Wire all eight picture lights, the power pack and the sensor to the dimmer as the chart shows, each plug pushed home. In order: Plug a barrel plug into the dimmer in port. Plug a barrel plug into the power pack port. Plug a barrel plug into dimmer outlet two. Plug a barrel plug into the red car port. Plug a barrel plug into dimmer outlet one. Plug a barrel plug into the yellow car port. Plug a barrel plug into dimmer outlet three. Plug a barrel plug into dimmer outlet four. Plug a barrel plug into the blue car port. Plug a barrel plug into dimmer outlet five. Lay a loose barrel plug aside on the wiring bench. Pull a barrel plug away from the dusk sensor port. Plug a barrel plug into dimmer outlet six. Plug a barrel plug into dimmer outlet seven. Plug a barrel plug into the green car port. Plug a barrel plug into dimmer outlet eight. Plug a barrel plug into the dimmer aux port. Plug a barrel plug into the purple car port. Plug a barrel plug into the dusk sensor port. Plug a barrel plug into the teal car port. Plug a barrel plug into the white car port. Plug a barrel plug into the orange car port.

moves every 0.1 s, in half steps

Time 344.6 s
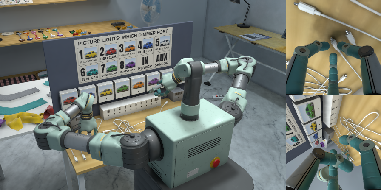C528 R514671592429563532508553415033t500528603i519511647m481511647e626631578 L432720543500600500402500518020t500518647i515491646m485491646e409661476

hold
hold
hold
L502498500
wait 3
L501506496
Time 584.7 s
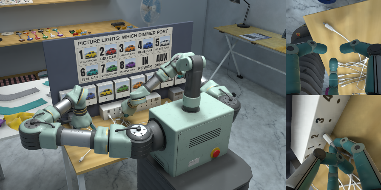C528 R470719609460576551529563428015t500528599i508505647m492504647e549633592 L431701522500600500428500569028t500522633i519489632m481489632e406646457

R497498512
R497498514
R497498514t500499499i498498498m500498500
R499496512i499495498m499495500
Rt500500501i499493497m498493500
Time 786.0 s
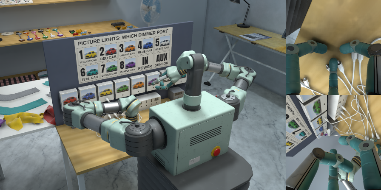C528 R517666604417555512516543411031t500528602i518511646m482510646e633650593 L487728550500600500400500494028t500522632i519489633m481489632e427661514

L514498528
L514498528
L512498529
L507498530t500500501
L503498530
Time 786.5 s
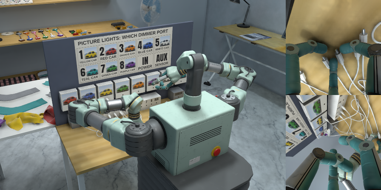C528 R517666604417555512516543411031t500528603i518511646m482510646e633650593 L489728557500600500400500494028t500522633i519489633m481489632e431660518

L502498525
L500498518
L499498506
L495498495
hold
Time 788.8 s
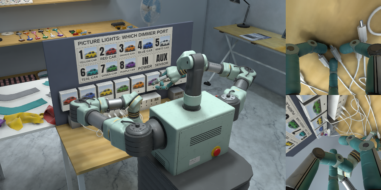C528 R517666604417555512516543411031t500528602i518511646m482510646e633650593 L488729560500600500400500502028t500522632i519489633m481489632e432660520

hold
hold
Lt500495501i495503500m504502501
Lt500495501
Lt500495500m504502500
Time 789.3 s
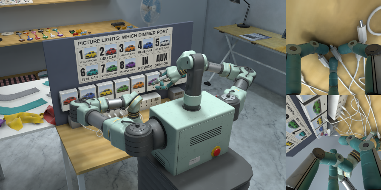C528 R517666604417555512516543411031t500528603i518511646m482510646e633650593 L488729561500600500400500502020t500518633i515491633m484491633e432660520

L500500498t500496500i495503500m505503500
Lt500499500i495503500
Lt500500499i499501499m501501499
Lt500498497i497502497m502502497
Lt500497497i497502496m502502497
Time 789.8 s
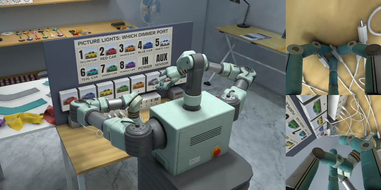C528 R517666604417555512516543411031t500528603i518511646m482510646e633650593 L488729561500600500400500502015t500517632i513492632m487492632e432660520

Lt500496498i496503497m503502498
Lt500498499i498502499m501501500
L499496498
L499488496
L499482496i499503499
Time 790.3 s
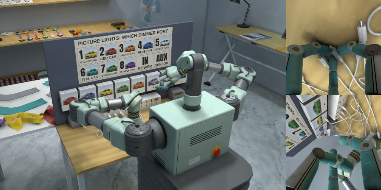C528 R517666604417555512516543411031t500528602i518511646m482510646e633650593 L488728560500600500400500502015t500517632i512492632m488492632e432660520

L500476498
L500474498
L500474500
L499476498
hold
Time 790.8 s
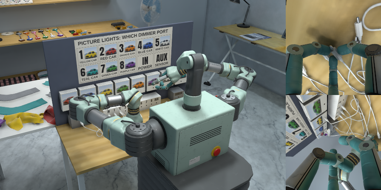C528 R517666604417555512516543411031t500528602i518511646m482510646e633650593 L488723561500600500400500502015t500517632i513493632m488492632e432656520

hold
hold
hold
hold
R497498495 L500480500500502500500
R494500492500498500500 L500462502500506500500
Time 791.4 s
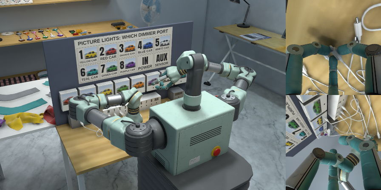C528 R517666604417555512516543411031t500528603i518511646m482510646e633650593 L488722560500600500400500502015t500517632i513493632m488492632e432656520

R488500489 L497442505500512500500t500497499m499502500
R486502489500498502500 L494432507500516500500
R485502486500498502500 L491430510502522500500
R485504486499496504500 L489434512501530502500
R485502486 L487446513501534502500
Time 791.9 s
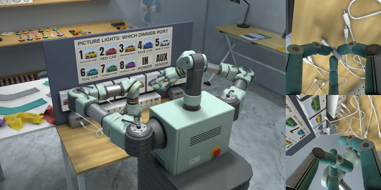C528 R514667602417554510517543411031t500528602i518511646m482510646e631651594 L487709563499600500401499516015t500517632i512493632m487493632e432645520

R484504488498498501500 L487454513501536504500
R484502488498498501500 L487464513501536506500
R484502488498498501500 L487468511503538507500
R484502488499496504500 L485472511504538507500
R485502486 L486474509504538507500
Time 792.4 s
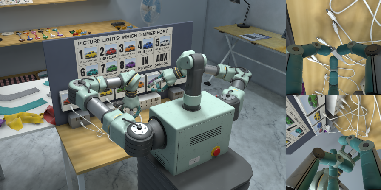C528 R511668600415553508518542411031t500528602i518511646m482510646e629653595 L484700567495600502410495544015t500517632i512493632m487493632e433636519

R485504486 L486478507504536509500
R485502486500498502500 L486480509506536510500
R484504488498498501500 L488482509506536508500
R484502488497498503500 L486484509508536508500
R484502488 L486484507508536508500
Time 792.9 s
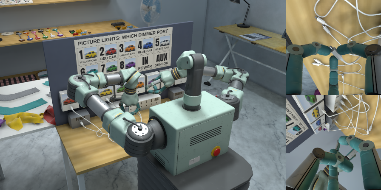C528 R507669597414551505519541411031t500528602i518511646m482510646e626654596 L480697569490599508427487567015t500517632i512493632m487493632e433630518

R484502488500496502500 L486484507508536508500
R484502488500496502500 L488484509509536506500
R486504489 L490486510509536506500
R486504489497498503500 L490486510511536507500
R485502486 L490486508511536507500
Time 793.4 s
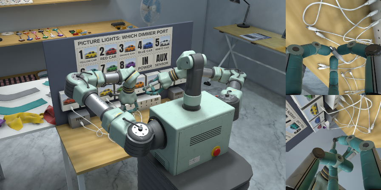C528 R504671595413550503520540411031t500528603i518511646m482510646e623656597 L478694572488598518450478584015t500517632i512493632m487493632e432627515

R484502488500498502500 L490486510511536505500
R484502488500496502500 L491486510511536505500
R484504488 L491486510512536503500
R485504486497498503500 L491486510514536503500
R485504486500498502500 L491486510514534501500
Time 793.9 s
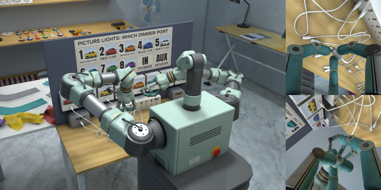C528 R500672593412548501521540411031t500528602i518511646m482510646e620658598 L476691576492595530476469592015t500517632i512493632m487493632e428626511

R485502486500498502500 L491488510514534501500
R484502488500496502500 L491488510514534501500
R484502488 L491488510514536501500
R485504486497498503500 L491488510516534500500
R485504486497498503500e483504504 L493490511516534500500
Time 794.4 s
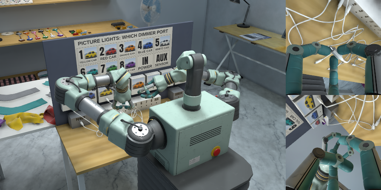C528 R497673591412547498522539411031t500528602i518511646m482510646e617660599 L474689579501591541502459591015t500517632i512493632m487493632e424629506

R485504486 L493490513517534498500
R484502488500498502500 L493490513517534498500
R484500488500496502500 L491490512517534496500
R486502489 L493490513515534495500
R488502489498498501500 L493490513516534493500
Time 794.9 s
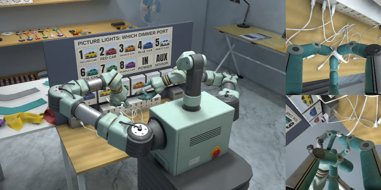C528 R493674588411545496524538411031t500528603i518511646m482510646e614661600 L473687583515585551524447582015t500517632i512493632m487493632e418634499

R492502492 L493492513516534493500
L493494513518534492500
R497498495 L493496513516532491500e486532482
L494496515517532490500
L494494515517532490500
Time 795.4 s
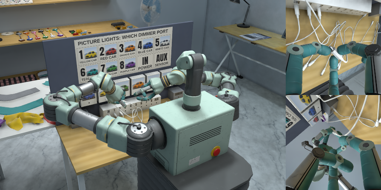C528 R492674588411545495524537410031t500528602i518511646m482510646e613661600 L472685586533577554540436566015t500517632i512493632m487493632e415641494

L497498512514528491500
L498496510512522493500
L499498504507514496500
hold
L500496498
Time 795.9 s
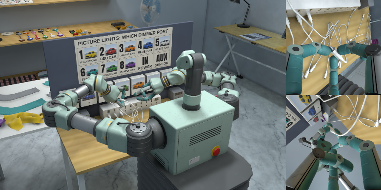C528 R492675587411545495524537410031t500528602i518511646m482510646e613661600 L471685589546571554546429554015t500517632i512493632m487493632e414647493

hold
hold
hold
hold
L502498499
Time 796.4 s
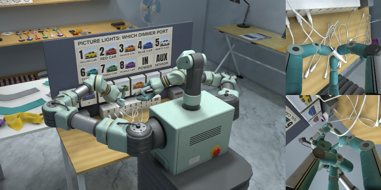C528 R492675587411545495524537410031t500528602i518511646m482510646e613661600 L471685589546571554546429554015t500517632i512493632m487493632e414647493

hold
L503498497
L503498497
hold
hold
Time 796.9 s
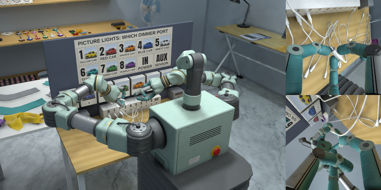C528 R492675587411545495524537410031t500528603i518511646m482510646e613661600 L472685589546571554546429554015t500517632i512493632m487493632e414647493

hold
hold
hold
hold
hold
hold
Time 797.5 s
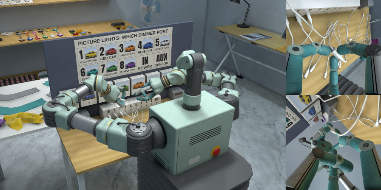C528 R492675587411545495524537410031t500528602i518511646m482510646e613661600 L472685589546571554546429554015t500517632i512493632m487493632e414647493

hold
Lt500497498m501500500
hold
hold
L500498498
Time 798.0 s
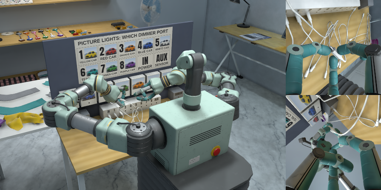C528 R492675587411545495524537410031t500528602i518511646m482510646e613661600 L472685589546571554546429554015t500516632i512493632m487492632e414647493

hold
R497498497501498502500
R488502497503496503500
R478508497505494505500
R468514497506494508500
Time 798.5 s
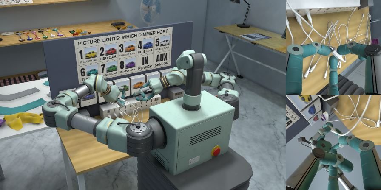C528 R490675587410544494525539411031t500528602i518511646m482510646e611662601 L472685589546571554546429554015t500516632i512493632m487492632e414647493

R460518497506494508500
R455518498505494505500
R455518500503496503500
R457516500
R459514501
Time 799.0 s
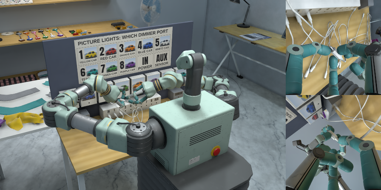C528 R480680587409540492527543414031t500528603i518511646m482510646e603667601 L472686589546571554546429554015t500516632i512493632m487492632e414647493

R465512502
R473508502
R486504499
R496500499 Lm500502499
hold
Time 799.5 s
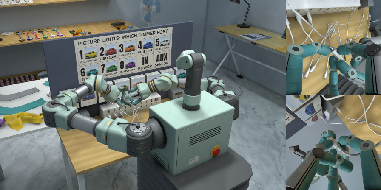C528 R475682588409540492527543414031t500528602i518511646m482510646e597669602 L472685589546571554546429554015t500516632i512493632m487493632e414647493

hold
hold
Ri495497500m505498500
Ri495497501m505498501
Rm505498501
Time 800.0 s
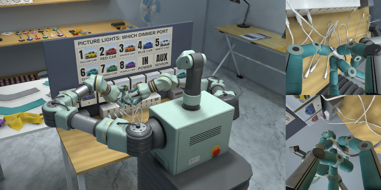C528 R475682588409540492527543414027t500528602i515509647m484509647e598669602 L472685589546571554546429554015t500516632i512493632m487493632e414647493

Ri495497500m505497500
Ri495497500m505497500
Rm505497500
Ri495497500
Rm505497500
Ri494498499m506497499
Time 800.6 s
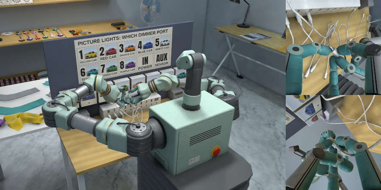C528 R475682588409540492527543414022t500528602i513507649m488506649e598669602 L471685589546571554546429554015t500516632i513493632m487493632e414647493

Rm508497498 Li498503499m501501499
Rm511496495 Lt500496498m501502499
Ri493498498 Li497504498
Lm501502499
Lt500497498i498503498
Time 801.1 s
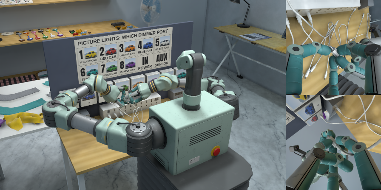C528 R475682588409540492527543414021t500528603i513506650m490505649e598669602 L471685589546571554546429554014t500516632i513493632m487493632e414647493

Lt500499500i499501500m500501500
Lt500501500i501499500m499500500
Lt500502500i502499500m498499500
Lt500503499i503498500m496498500
Lt500504499i504498500m495497500
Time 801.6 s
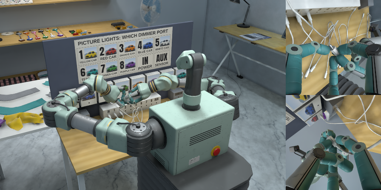C528 R475682588409540492527543414020t500528603i514506651m491504648e598669602 L472685589546571554546429554019t500519632i515492632m486492632e414647493

Lt500504500i505497500
Lt500502500
Lm498499501
hold
hold
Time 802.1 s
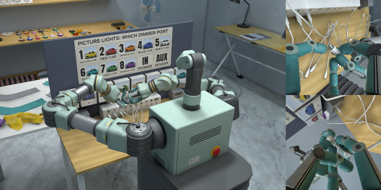C528 R475682588409540492527543414020t500528602i514506651m491503648e598669602 L472685589546571554546429554028t500522632i519489632m481490632e414647493

hold
L495498503
L488496509
L480496514
L474494515
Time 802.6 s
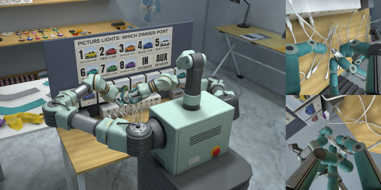C528 R475682588409540492527543414020t500528602i514506651m491503648e598669602 L469685591546571554546429554028t500522632i520489632m481489633e414647494

L471490510
L469482503t500500501
L470474495500500500500
L474470488
L477470484
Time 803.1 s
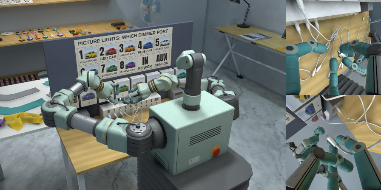C528 R475682588409540492527543414020t500528602i514506651m491503648e598669602 L462681591546571554546429554028t500522633i520489632m481489633e413646492

L481470483
L486472482
L490476483
hold
L499492494
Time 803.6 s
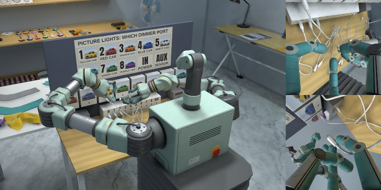C528 R475682588409540492527543414020t500528602i514506651m491503648e598669602 L459677588546571554546429554028t500522633i520489632m481489633e412643489

hold
hold
R508500502503502497500 L500498490497492503500
R515504508508506492500 L500498482493484504500
R523510516512510484500 L499498471490476508500
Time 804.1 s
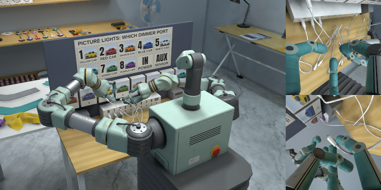C528 R476683589410543495526545415020t500528602i514506651m491503648e598668602 L459677586541573555544432558028t500522633i520489632m481489633e412642488

R526516520515512481500 L498498465486470509500
R524520522515514479500 L496498462485466511500
R522522521515516479500 L496500462483466510500
R517524522513516478500 L496502462484466509500
R515524522513518480500 L494500462482466508500
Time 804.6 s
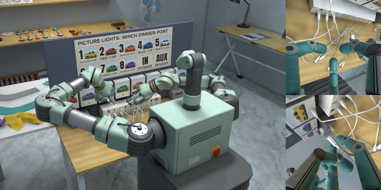C528 R481689595418557510524550417020t500528602i515506651m491503648e598664603 L457678578522582553531442576028t500522633i520489632m481489633e412635484

R512524521515518481500 L494500462482466506500
R510524521516520483500 L496500462482466506500
R508526520514520483500 L496502462480466506500
R505528522514520483500 L496502462481466504500
R503530523514522483500 L494500464481466504500
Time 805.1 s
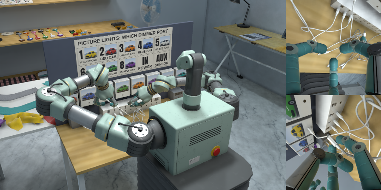C528 R483695601430565529519556420020t500528603i514506651m491503648e593661603 L455679569505589544511455589028t500522633i520489632m481489633e413628484

R501532523514522483500 L494502462481466502500
R499532522514522483500 L493500461481466502500
R497532522516520483500e448482502 L492502463480466499500
R495536523516520485500e442454501 L492500463480466499500e513484507
R495536523514520485500e433424497 L494502464480466497500e509490506
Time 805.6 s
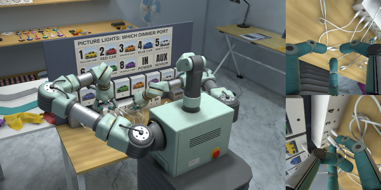C528 R483704607443569545515563423020t500528602i514506651m491503648e582657604 L453680561496595532488468594028t500522633i520489632m481489633e415624485

R493526521513518487500e432416492 L494498464482466496500
R496522518511516488500e435432487 L493502461482466496500
R498514510 L491502461481466495500e504490501
R501506504503504497500 L491504461481466494500
L492498463481466492500
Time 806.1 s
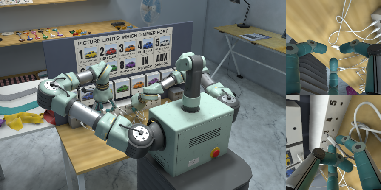C528 R482708611453569556512567427020t500528603i514506651m491503648e571644602 L451680552493599515460484590028t500522633i520489632m481489633e416621485

L494502462483466492500
L493502461483466492500
L490500463484466490500
L491500467486470491500
L494500472489476493500
